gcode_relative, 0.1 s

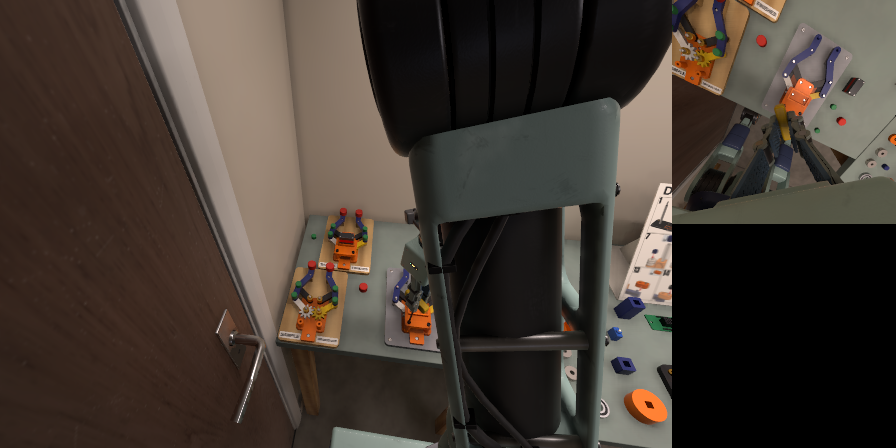R 363 29 948, -1 0 -100, 68 -73 0, 14. Base. Camera -1 147 1537, 68 10 -73, 14 -99 0

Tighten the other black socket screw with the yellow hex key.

G91 G1 X0.0 Y0.0 Z0.0 A0.0 B0.0 C-0.5 S0.0
